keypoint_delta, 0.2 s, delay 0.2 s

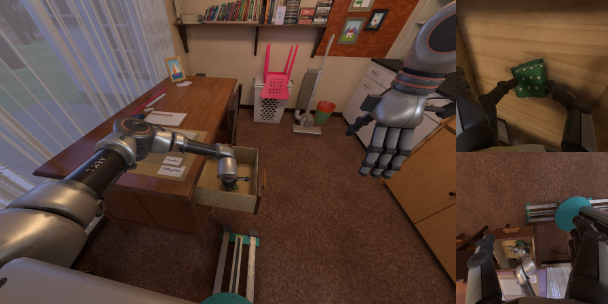R 336 256 288, 0 100 0, -19 0 -98, 126, tips 0 -75 145, 23 74 146, 0 74 147, -23 74 147. L 11 681 479, 6 94 35, -16 35 -92, 47, tips 0 35 146, 23 -103 129, 0 -30 147, -23 -103 129. Base. Camera 712, 0 68 73, 100 0 0

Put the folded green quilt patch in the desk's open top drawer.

R500500500t500499501i500500500m500499500r500500500 L501478505497501486497513481t500498499i500500500m500500500r500500500 B500500500
